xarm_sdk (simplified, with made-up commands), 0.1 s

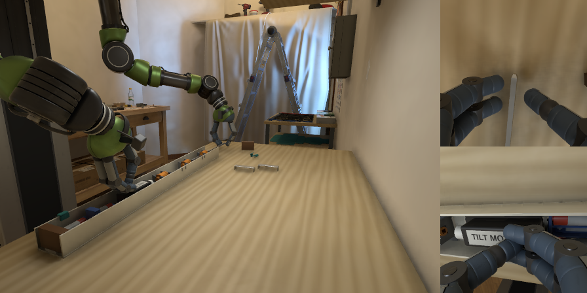R 414 -110 49, 0 30 -96, 0 -96 -30, 0, tips 0 0 142, 12 -1 144, -12 0 144. L 406 460 29, 0 0 -100, 100 1 0, 19, tips 0 19 145, 12 -18 146, -12 -18 147. Base. Camera 781 -494 246, -37 90 -22, 93 38 0
right.set_servo_cartesian([414.3, -109.7, 48.7, -162.8, 0.2, 0.0])
right.set_gripper_position(0)
right.move_thumb(0.0, -0.5, 141.8)
right.move_index(11.5, -0.5, 144.2)
right.move_middle(-11.5, -0.5, 144.3)
left.set_servo_cartesian([405.9, 460.3, 29.5, -179.8, -0.1, 90.5])
left.set_gripper_position(129)
left.move_thumb(0.0, 18.7, 145.3)
left.move_index(11.5, -17.6, 146.4)
left.move_middle(-11.5, -17.6, 146.6)
base.move(0.0, 0.0, 0.0)

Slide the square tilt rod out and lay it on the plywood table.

right.set_servo_cartesian([413.7, -109.1, 39.8, -163.1, 0.4, -0.1])
right.move_thumb(0.0, 17.7, 131.2)
right.move_index(11.5, -14.1, 137.0)
right.move_middle(-11.5, -14.9, 136.6)
left.set_servo_cartesian([406.9, 415.2, 29.9, -179.8, -0.1, 90.6])
left.set_gripper_position(131)
left.move_thumb(0.0, 18.6, 145.4)
left.move_index(11.5, -17.7, 146.4)
left.move_middle(-11.5, -17.7, 146.5)
base.move(-0.1, 0.0, 0.0)
